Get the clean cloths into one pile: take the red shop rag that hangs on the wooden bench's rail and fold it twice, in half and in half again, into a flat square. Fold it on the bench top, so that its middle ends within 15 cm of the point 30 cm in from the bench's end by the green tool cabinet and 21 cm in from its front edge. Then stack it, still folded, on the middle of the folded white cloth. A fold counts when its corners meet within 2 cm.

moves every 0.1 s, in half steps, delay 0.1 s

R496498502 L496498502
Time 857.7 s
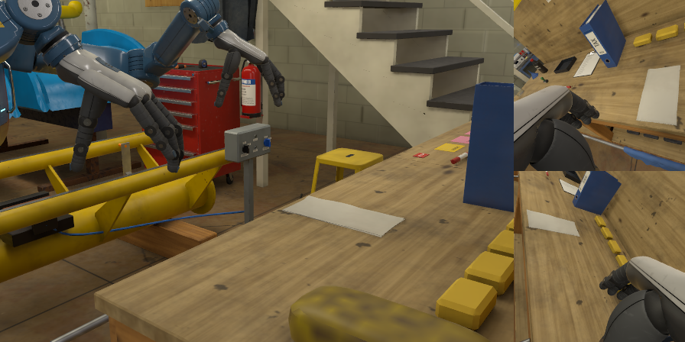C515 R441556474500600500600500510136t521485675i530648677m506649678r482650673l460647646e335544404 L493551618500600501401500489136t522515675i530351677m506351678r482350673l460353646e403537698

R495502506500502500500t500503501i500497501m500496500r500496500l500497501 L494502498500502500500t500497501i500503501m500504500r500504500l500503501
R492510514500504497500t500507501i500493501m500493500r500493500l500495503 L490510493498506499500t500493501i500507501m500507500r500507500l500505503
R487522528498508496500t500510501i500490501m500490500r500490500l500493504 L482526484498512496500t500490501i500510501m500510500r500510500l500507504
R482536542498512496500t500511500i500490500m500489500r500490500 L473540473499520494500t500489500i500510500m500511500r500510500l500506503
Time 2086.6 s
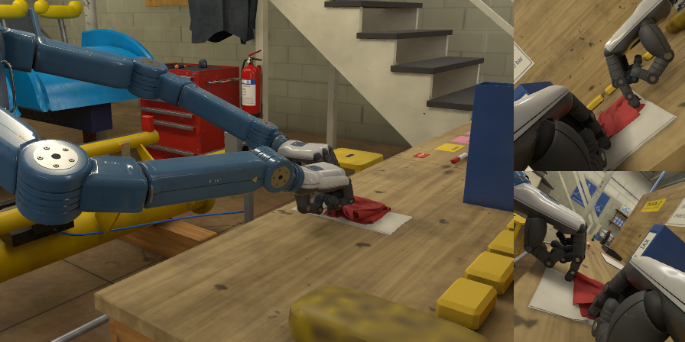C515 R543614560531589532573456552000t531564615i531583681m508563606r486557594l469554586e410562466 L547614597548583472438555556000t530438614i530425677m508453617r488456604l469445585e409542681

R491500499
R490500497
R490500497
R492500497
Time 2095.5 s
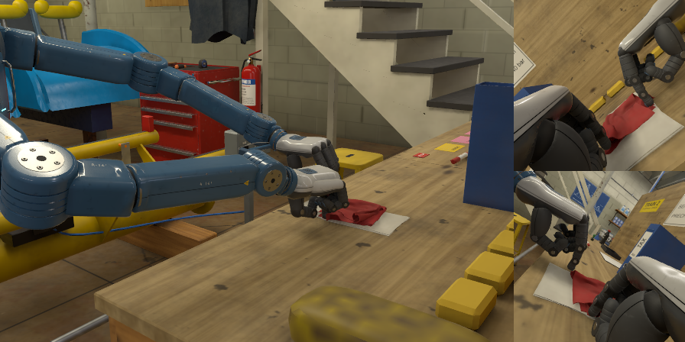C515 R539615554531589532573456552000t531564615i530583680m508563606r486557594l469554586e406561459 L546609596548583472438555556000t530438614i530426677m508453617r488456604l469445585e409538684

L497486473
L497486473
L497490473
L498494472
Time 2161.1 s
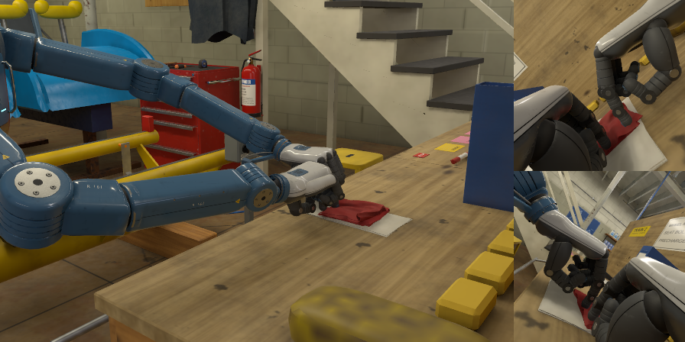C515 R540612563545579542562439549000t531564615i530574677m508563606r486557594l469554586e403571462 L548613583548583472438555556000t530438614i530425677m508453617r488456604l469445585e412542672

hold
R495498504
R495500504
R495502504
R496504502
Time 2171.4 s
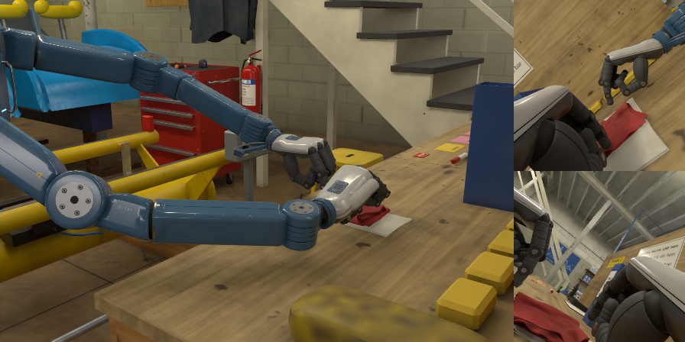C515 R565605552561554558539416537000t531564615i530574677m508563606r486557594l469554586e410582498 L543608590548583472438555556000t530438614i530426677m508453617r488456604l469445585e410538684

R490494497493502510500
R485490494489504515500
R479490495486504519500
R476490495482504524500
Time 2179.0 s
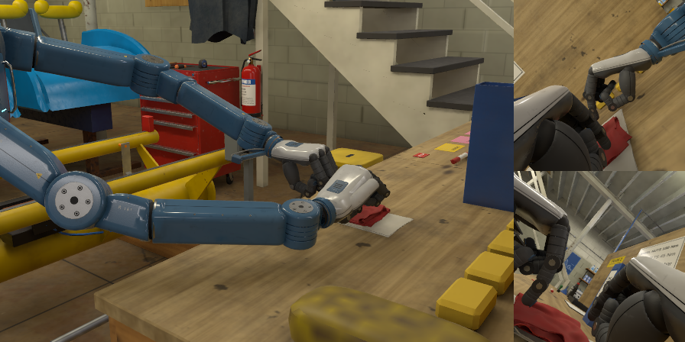C515 R565605552561555558540416537000t531564615i530574677m508563606r486557594l469554586e409582498 L542609574548583472438555556000t530438614i530426677m508453617r488456604l469445585e413539674

L495508489
L497502498
hold
hold
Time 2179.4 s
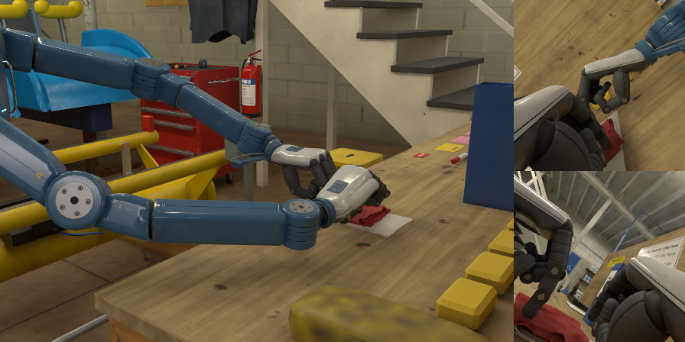C515 R565605552561555558540416537000t531564615i530574677m508563606r486557594l469554586e410582498 L542611570548583472438555556000t530438614i530426677m508453617r488456604l469445585e413541671

hold
L497498500
L497500500
L496502502
L498502503
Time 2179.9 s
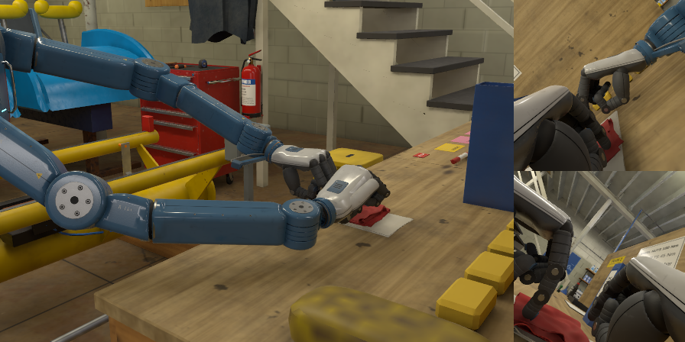C515 R565605552561555558540416537000t531564615i530574677m508563606r486557594l469554586e410582498 L542611570548583472438555556000t530438614i530426677m508453617r488456604l469445585e413542671

L498504503
L497504500
L497504500
L497504500
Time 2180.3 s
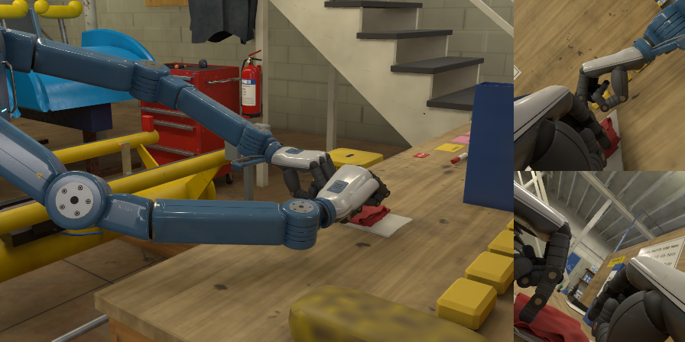C515 R565605552561555558540416537000t531564615i530574677m508563606r486557594l469554586e410582498 L542612570548583472438555556000t530438614i530426677m508453617r488456604l469445585e413543671

hold
L496502502
hold
hold
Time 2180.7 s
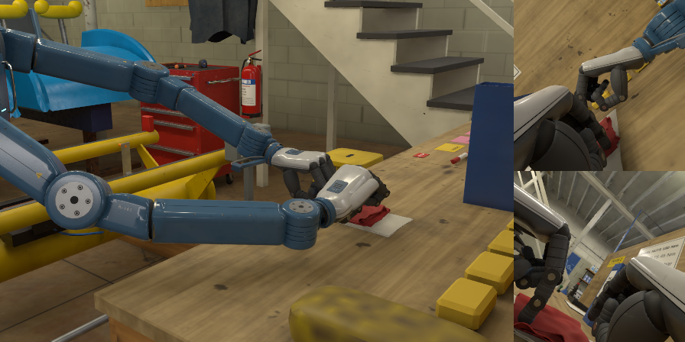C515 R565605552561555558540416537000t531564615i530574677m508563606r486557594l469554586e410582498 L542613570548583472438555556000t530438614i530426677m508453617r488456604l469445585e412544670

hold
L497500500
L496498502
L496496502
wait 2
L497496500
hold
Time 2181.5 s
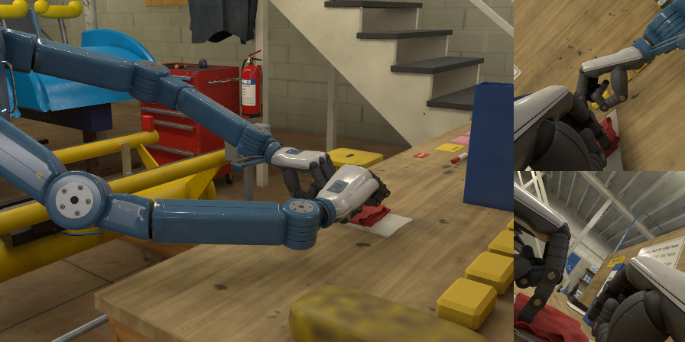C515 R565605552561555558540416537000t531564615i530574677m508563606r486557594l469554586e410582498 L542613570548583472438555556000t530438614i530426677m508453617r488456604l469445585e412543671

hold
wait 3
L500498500
hold
L500498500
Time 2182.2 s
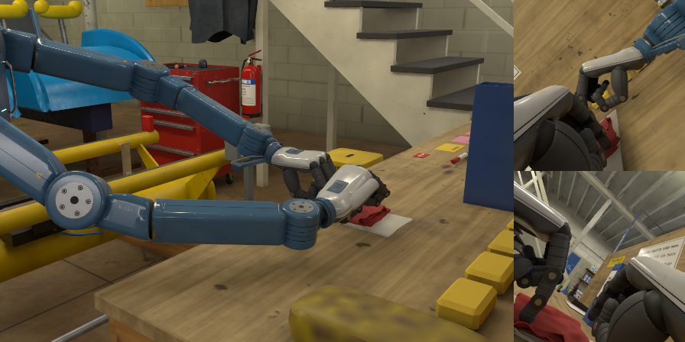C515 R565605552561555558540416537000t531564615i530574677m508563606r486557594l469554586e410582498 L542612570548583472438555556000t530438614i530426677m508453617r488456604l469445585e413543670

L500498500
L500498500
L500498500
hold
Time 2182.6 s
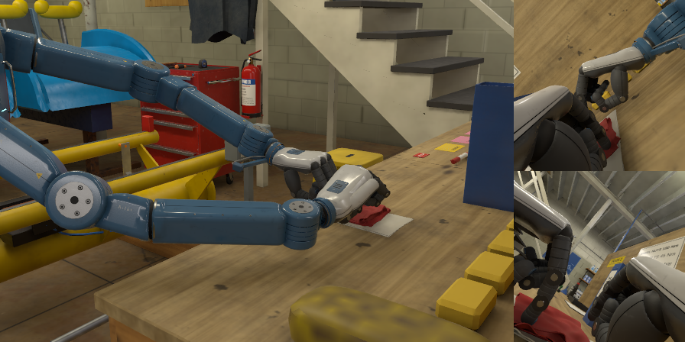C515 R565605552561555558540416537000t531564615i530574677m508563606r486557594l469554586e410582498 L543613570548583472438555556000t530438614i530426677m508453617r488456604l469445585e413543669

L499498502
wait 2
L497496500
hold
L499494502
L498492503
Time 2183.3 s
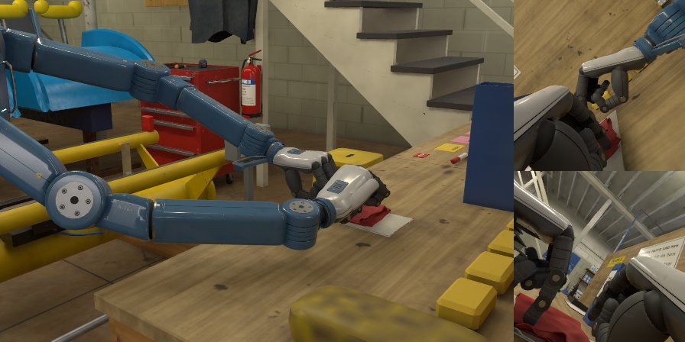C515 R565605552561555558540416537000t531564615i530574677m508563606r486557594l469554586e410582498 L543612569548583472438555556000t530438614i530426677m508453617r488456604l469445585e413543669

L496490502
L496490502
L499490502
L499490502
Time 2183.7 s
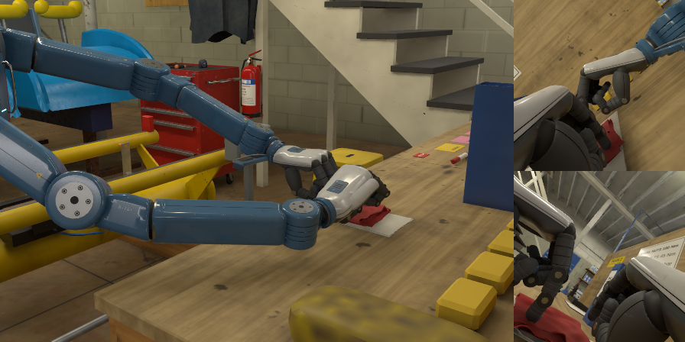C515 R565605552561555558540416537000t531564615i530574677m508563606r486557594l469554586e410582498 L543611569548583472438555556000t530438614i530426677m508453617r488456604l469445585e413542669

L496492502
L496492502
hold
L497494500
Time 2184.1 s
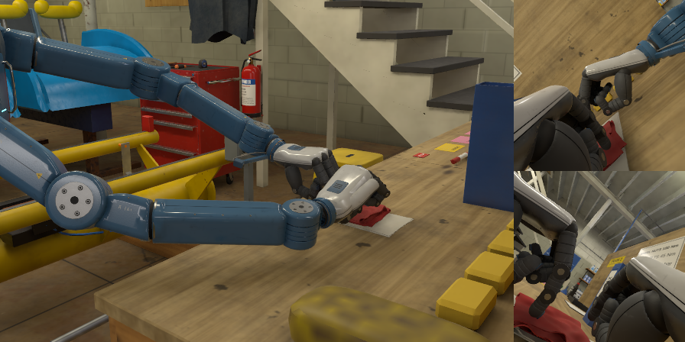C515 R565605552561555558540416537000t531564615i530574677m508563606r486557594l469554586e410582498 L544610569549583472438555556000t530438614i530426677m508453617r488456604l469445585e413541669

hold
hold
L496498502
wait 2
L496496509
L496496519
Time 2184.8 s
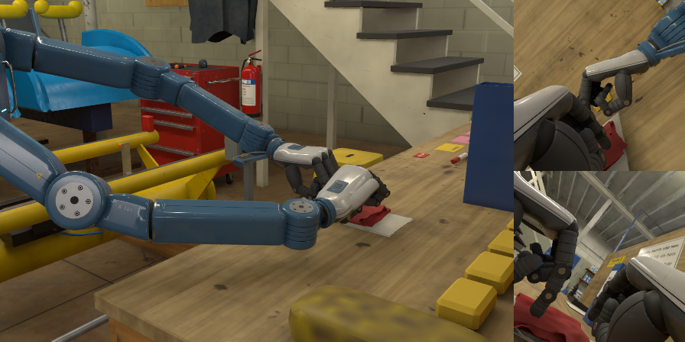C515 R565605552561555558540416537000t531564615i530574677m508563606r486557594l469554586e410582498 L543609569548583472438555556000t530438614i530426677m508453617r488456604l469445585e414540669

L497494532
L497492542
L497492549
L497494552
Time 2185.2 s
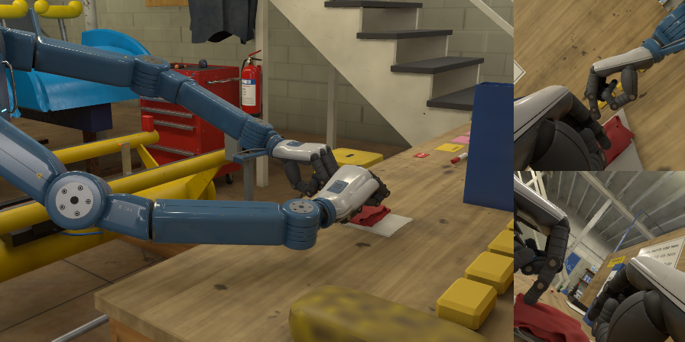C515 R565605552561555558540416537000t531564615i530574677m508563606r486557594l469554586e410582498 L543608577549583472438555556000t530438614i530426677m508453617r488456604l469445585e412540674

L497494549
L496492546
L495494534
L496496522
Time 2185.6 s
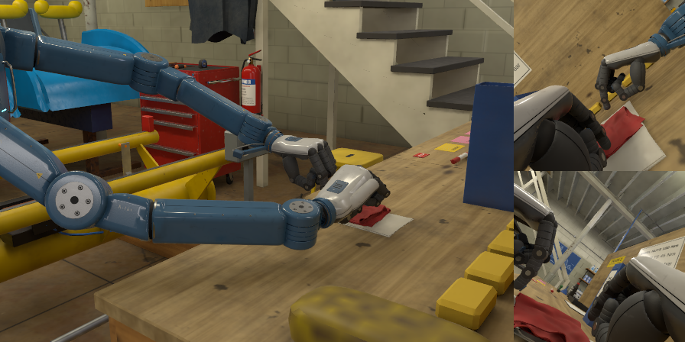C515 R565605552561555558540416537000t531564615i530574677m508563606r486557594l469554586e410582498 L543608587549583472438555556000t530438614i530426677m508453617r488456604l469445585e410538682

L497496510
hold
hold
hold
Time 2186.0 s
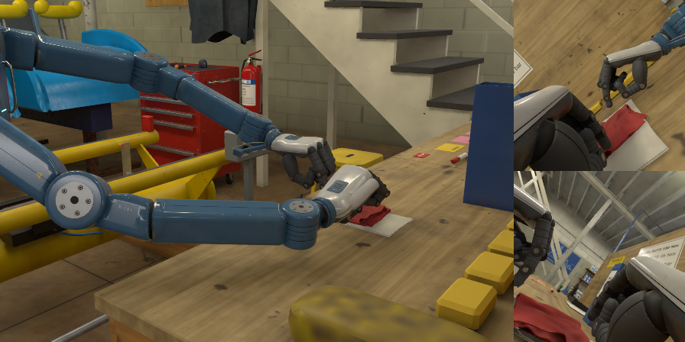C515 R565605552561555558540416537000t531564615i530574677m508563606r486557594l469554586e410582498 L543607589548583472438555556000t530438614i530426677m508453617r488456604l469445585e410538684

R491486496 L495488504
R484474491 L491476506
R473456483e487508463 L487458511
R465442477e480508446 L482446512
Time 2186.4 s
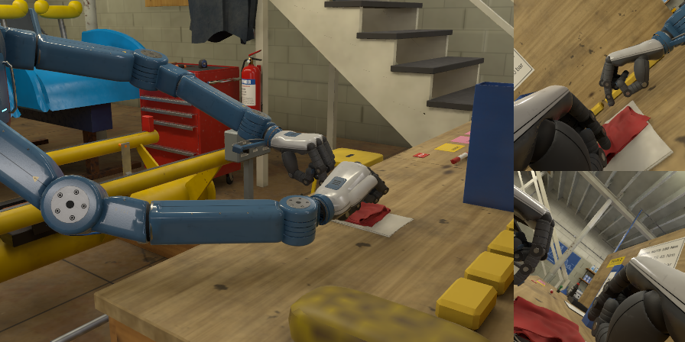C515 R563602551561555557540416537000t531564615i530574677m508563606r486557594l469554586e408583496 L542604590549583472438555556000t530438614i530426677m508453617r488456604l469445585e409536685

R455436470500502500500 L481440516
R445440467499504502500 L479444515
R430450467496506505500 L478452516
R421456466497508508500e444506410 L478458516498502503500
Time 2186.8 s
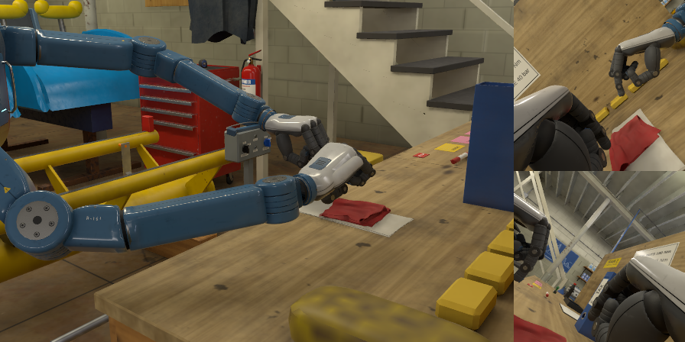C515 R553589544562557554543418537000t531564615i530574677m508563606r486557594l469554586e399587478 L538592593549583472438556556000t530438614i530426677m508453617r488456604l469445585e408526692

R426464469497508508500e449502427 L481466516496502505500
R439472476497508508500e463484432 L485476514
R445476480495508506500e473466429 L487480511498500503500
R445478480495506506500e473472441 L486482512
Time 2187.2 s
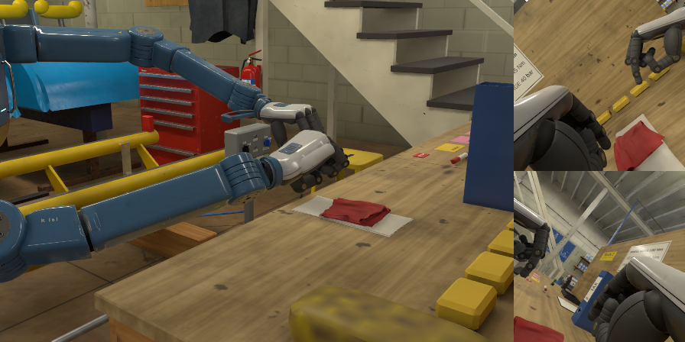C515 R538583537562562548550421536000t531564615i530574677m508563606r486557594l469554586e387585456 L534586595547583470438555555000t530438614i530426677m508453617r488456604l469445585e406518697

R445478480497506508500e470494463 L486478512499500502500
R446476483497506508500e468518487 L486478509
R447476484497506508500e466530500 L487478511498500503500
R438474480496508509500e460534501 L483474513
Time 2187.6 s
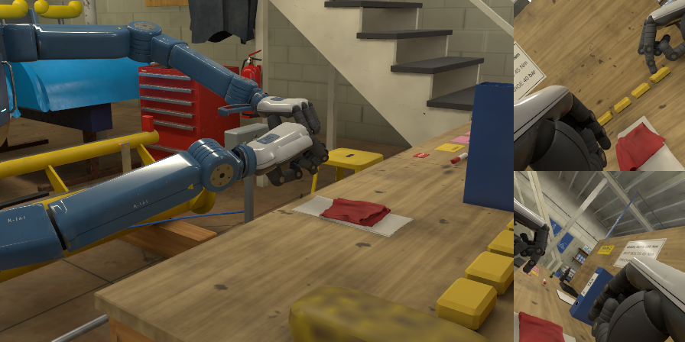C515 R527579532562566542555425536000t531564615i530574677m508563606r486557594l469554586e379583445 L532582597546583470437555554000t530438614i530426677m508453617r488456604l469445585e405515700

R419468469495512511500 L480468518498500503500
R408462461492516511500 L476466520496502502500
R404462458491516513500 L476460517496502502500
R408464461492514514500 L477464518498500503500
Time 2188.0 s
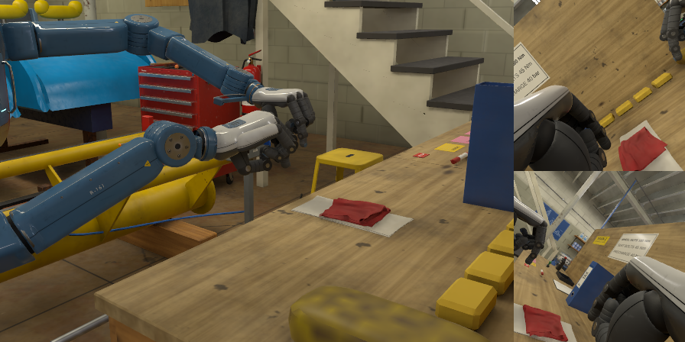C515 R510572524561572533564430533000t531564615i530574677m508563606r486557594l469554586e366590443 L528575600545583467436556553000t530438614i530426677m508453617r488456604l469445585e402509705

R412466461492514514500 L480466518498500503500
R426472469492512511500 L481474516498500503500
R448480480493508510500 L487480511498500503500
R471490489 L493490507
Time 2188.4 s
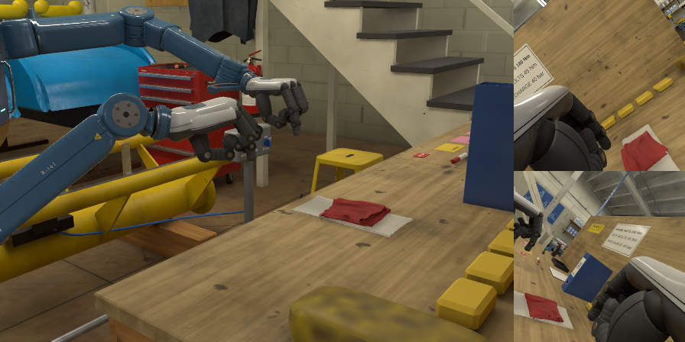C515 R492566515559577524571436529000t531564615i530574677m508563606r486557594l469554586e355591436 L523569603544583466435556552000t530438614i530426677m508453617r488456604l469445585e398503709

R489496495
hold
hold
L496496502
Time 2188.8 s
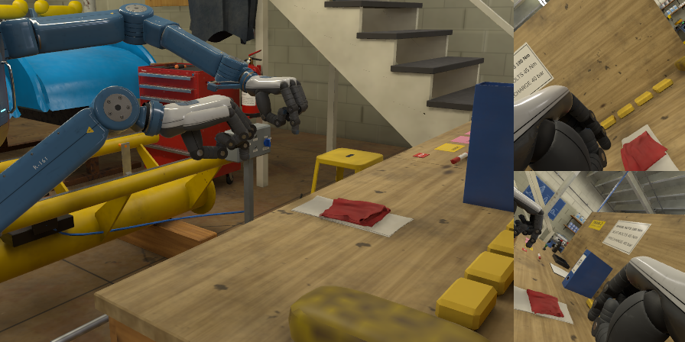C515 R490565514558579523573438529000t531564615i530574677m508563606r486557594l469554586e354589434 L523568604543583466434555552000t530438614i530426677m508453617r488456604l469445585e398501709

hold
hold
L496496502
hold
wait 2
